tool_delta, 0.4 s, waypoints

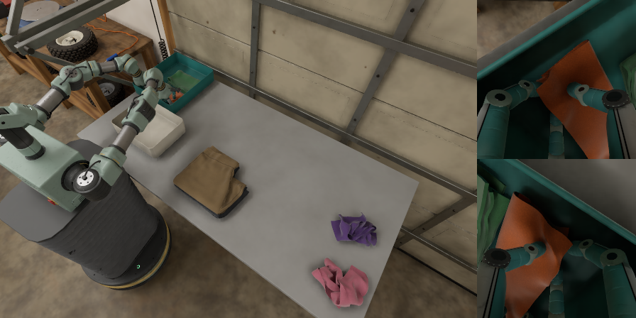R -399 1110 1162, 14 95 28, -57 31 -76, 32, tips 0 -24 146, 21 12 146, -21 12 147. L -541 1111 1268, 19 95 25, 56 -32 76, 33, tips 0 24 147, 22 -12 146, -21 -13 147. Base. Camera 1959, 0 83 56, 100 0 0

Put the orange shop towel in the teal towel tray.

R500498493500500500501t500499500i500500500m500500500 L500501493500500500501t500501500i500500500m500500500 B500500500
